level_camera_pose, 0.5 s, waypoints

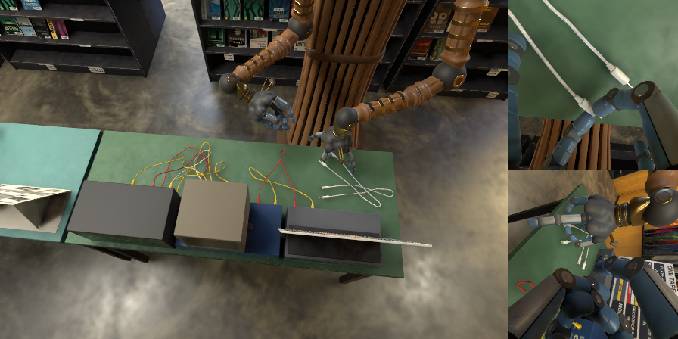R 111 1057 687, 82 40 -40, -18 -49 -85, 0, tips 0 16 154, 17 0 178, 0 -25 111, -17 0 179. L 315 1242 640, 0 100 0, -69 0 -72, 6, tips 0 12 161, 121 0 175, 0 -13 161, -115 0 177. Base. Camera 2061, -2 91 41, 100 3 0
R528764422582540460482451415000t500500500i500500500m500500500r500500500 L579810410500600500431500428006t500500500i500500500m500500500r500500500 B500500500

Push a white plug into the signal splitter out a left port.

Rt500503496i501500500m500499502 L579809410500600500431500428000t500494496i495500502m500508494
